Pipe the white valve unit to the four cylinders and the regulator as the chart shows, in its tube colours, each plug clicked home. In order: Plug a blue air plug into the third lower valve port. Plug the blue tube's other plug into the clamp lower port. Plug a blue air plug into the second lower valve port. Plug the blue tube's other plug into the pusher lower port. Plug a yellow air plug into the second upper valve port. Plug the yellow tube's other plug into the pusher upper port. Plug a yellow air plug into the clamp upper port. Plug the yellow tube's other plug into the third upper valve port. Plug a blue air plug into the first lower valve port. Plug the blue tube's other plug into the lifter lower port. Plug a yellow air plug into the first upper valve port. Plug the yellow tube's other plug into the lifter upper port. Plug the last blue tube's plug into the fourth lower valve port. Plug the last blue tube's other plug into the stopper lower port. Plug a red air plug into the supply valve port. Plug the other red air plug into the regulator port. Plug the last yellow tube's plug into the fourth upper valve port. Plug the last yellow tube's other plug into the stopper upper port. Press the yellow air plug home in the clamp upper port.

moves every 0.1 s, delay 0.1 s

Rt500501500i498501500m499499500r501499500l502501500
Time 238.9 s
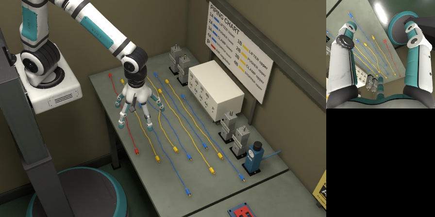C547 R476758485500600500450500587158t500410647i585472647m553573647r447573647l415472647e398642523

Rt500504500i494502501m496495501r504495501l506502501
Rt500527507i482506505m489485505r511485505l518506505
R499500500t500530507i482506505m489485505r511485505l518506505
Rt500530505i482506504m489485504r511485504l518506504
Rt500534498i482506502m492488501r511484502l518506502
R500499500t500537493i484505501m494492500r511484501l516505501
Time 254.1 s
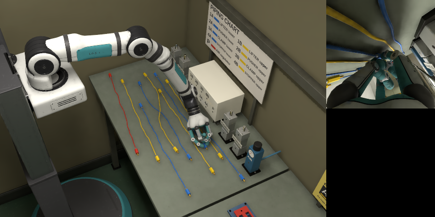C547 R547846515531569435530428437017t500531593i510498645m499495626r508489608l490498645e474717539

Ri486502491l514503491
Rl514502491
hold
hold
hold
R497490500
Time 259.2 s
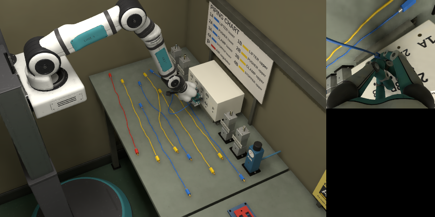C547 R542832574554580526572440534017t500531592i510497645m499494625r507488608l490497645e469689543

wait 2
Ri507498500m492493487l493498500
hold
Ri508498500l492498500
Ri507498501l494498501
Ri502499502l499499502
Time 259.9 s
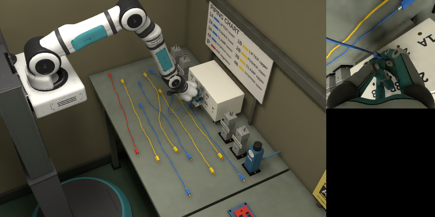C547 R542832575555580526572439534017t500531592i515495644m499494626r507488608l484495644e469689543

Ri499500502l501500502
Ri497501501l503501501
hold
hold
R496499497501500499500
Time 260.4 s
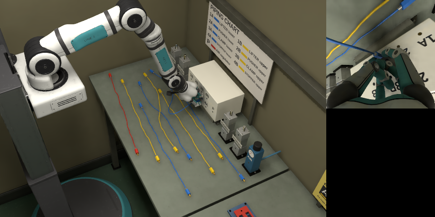C547 R542832574555579526572439534018t500531593i516495646m499494625r507488608l484495646e469689543

R491500495502500497500
R489500494502500495500
R490500495502500495500
R491500495502500495500
R491501495502500495500
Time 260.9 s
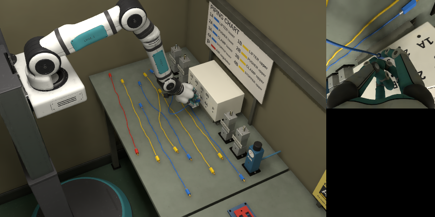C547 R539832573559576528568435532018t500531592i516495646m499494625r507488608l485495646e469688542

R492504496502499496500
R495506497502499496500
R497504498
hold
hold
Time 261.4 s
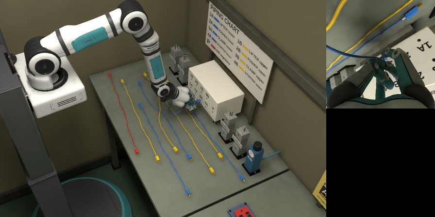C547 R536834571564570531563429531018t500531592i516495646m499494625r507488608l485495646e470691542

hold
Ri493502499l508502499
hold
Ri493502499l508502499
Ri495502500l503501501
Ri498501501
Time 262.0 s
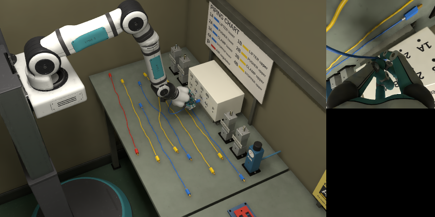C547 R536834571564570531563429531018t500531592i510497646m499494625r507488608l491497646e470691542

hold
hold
Rm492493487
Rl501501499
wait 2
R506499502
R510498504
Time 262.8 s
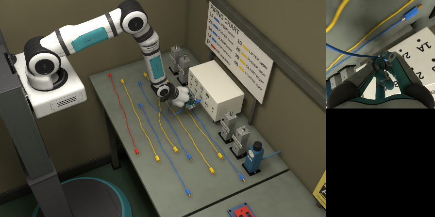C547 R536834571564570531563429531018t500531592i509497647m499494625r507488608l491497647e470691542

R510498504
R509497504i498504499l502503499
R510497504i497508498l503507498
R512496505i496512497l504511497
R513495505i495515496l505515496
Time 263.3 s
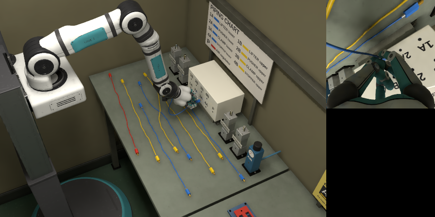C547 R538834572563571531564430531018t500531591i508493647m499494625r507488608l491493648e470692542

R513494505i494515495l507515494
R512495505i493515494l509515493
R512494505
R508495503
R504496501
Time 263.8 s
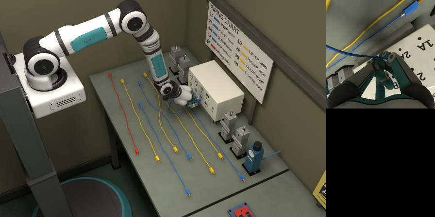C547 R538833573563572530565431531018t500531592i508497647m499494625r507488608l491497648e470692542

R504496501
Ri499498499l502498499
R506495502i498495498l502494498
Ri498494498l502493498
Ri505496500l495495500
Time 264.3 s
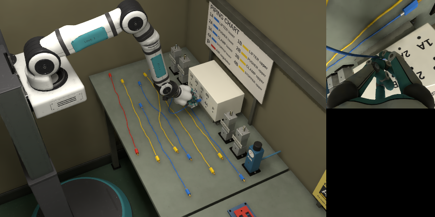C547 R539833573564571531564429531018t500531591i509493647m499494625r507488608l491493647e470691542

Ri508499501l493499501
Ri511504502l490504502
Ri510508502l491508502
Ri502505501l498505501
Ri497500499l502501499
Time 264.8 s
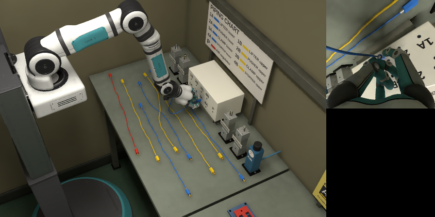C547 R540832573564570531563429531018t500531592i520496648m499494625r507488608l481496649e470691542

Rl504498498
hold
hold
Ri499500499
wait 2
R492492499
R484484500500499500500
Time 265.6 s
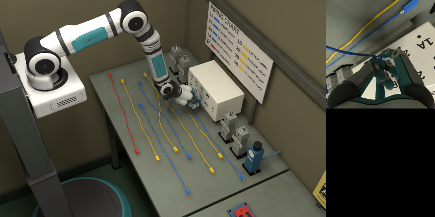C547 R539832573564570531563429531018t500531592i515495646m499494625r507488608l485495647e470691542

R477479506500494500500
R474479512500489500500m492493487
R476482515501485500500
R481487516501482500500
R484490516500481500500
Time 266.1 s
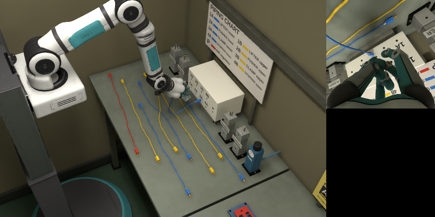C547 R527823579558570542557429541018t500531591i515495646m499494625r507488608l485495647e466681542

R484491517500480500500
R485491518501480500500
R485492518501481500500
R486493518501481500500
R486494519500481500500
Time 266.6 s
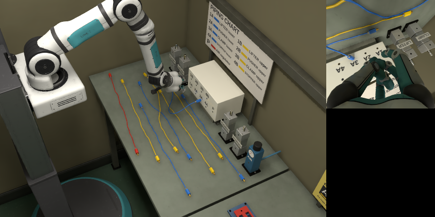C547 R519819589540570559539429558019t500531592i515495646m499493625r507488608l485495647e465678541

R486494519500481500500r505496486
R486495520501480500500
R486495520501480500500
R486496520501481500500
R486497521500481500500
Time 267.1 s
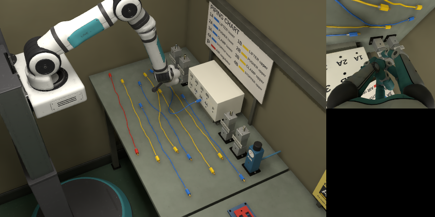C547 R511816600518570570516428568018t500531591i515495646m499493625r507488608l485495647e465678542

R486498521500481500500
R487498521500481500500
R488498521501481500500
R487499522501481500500
R487501522500481500500
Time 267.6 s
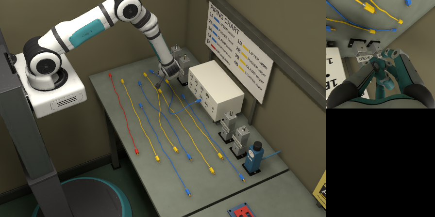C547 R503816612493569572492428569019t500531592i515495646m499493625r507488608l485495647e465681546

R487501523500481500500
R485503524500482501500
R483507528500485501500
R481513530501490500500
R485516524501495500500
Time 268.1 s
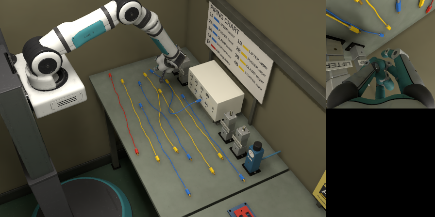C547 R495819626471570566472428564019t500531592i515495646m499493625r507488608l485495647e464690554

R491516513
R497510504
R499503500
hold
hold
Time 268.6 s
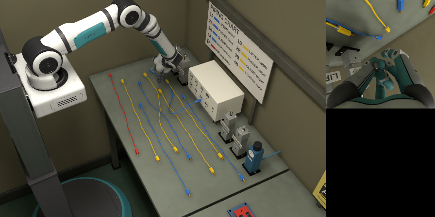C547 R492824632469569565470428562019t500531592i515495646m499493625r507488608l485495647e463697559

R495500506500498500500
R490503515500495500500
R486508523500492500500
R485513526500490499500
R486521524500489499500
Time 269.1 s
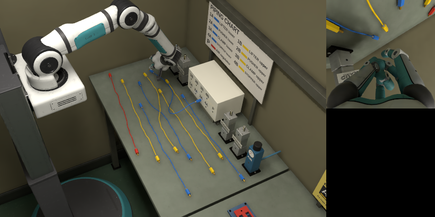C547 R487827639463569562465428560019t500531592i515495646m499493625r507488608l485495647e461701563

R488528520500490500500
R493531512
R496530505
R498524500
R499517499
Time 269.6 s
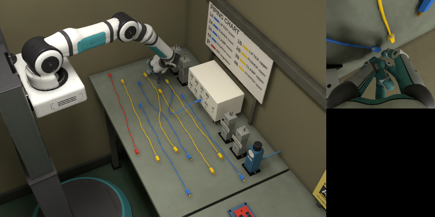C547 R483842647457570557458428556019t500531591i515495646m499493625r507488608l485495647e458720568

R500508499
hold
hold
hold
hold
hold
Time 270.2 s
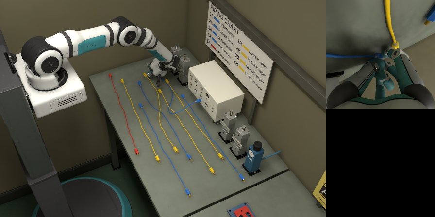C547 R483846647457570558458428556019t500531592i515495646m499493625r507488608l485495647e457726568

R500498498m491493487
hold
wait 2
Ri488504495l513504494
hold
Ri488504494l513504493
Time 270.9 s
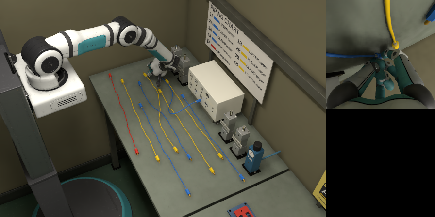C547 R483846647457570558458428556019t500531592i511497645m498493625r507488608l489497645e457725568

Ri486502492l514503492
Rl514503491
Rl514502491
hold
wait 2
R500490498500501500500
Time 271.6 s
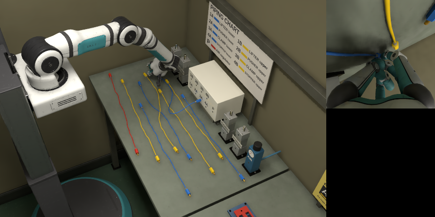C547 R483846647457570558458428556019t500531591i511499645m498493625r507488608l491499645e457725568

R500482498500504500500
R500481498500509499500
R499485496499514499500
R499488496499518500500
R500489496499519500500
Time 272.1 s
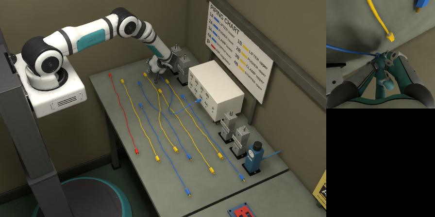C547 R483839646465570562465429561020t500531592i511499645m498492625r507488608l491499645e458713568

R500490495499519500500
R500489495499519499500
R500490495499519499500
R500491495500520500500
R501491494500520500500
